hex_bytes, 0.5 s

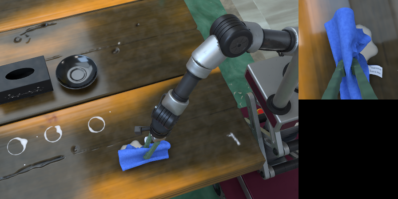R 25 1565 724, -25 97 -9, -32 1 95, 6. Camera 2354, 2 85 52, 100 -2 0

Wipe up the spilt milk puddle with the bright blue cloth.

7E480285B800800800ED2
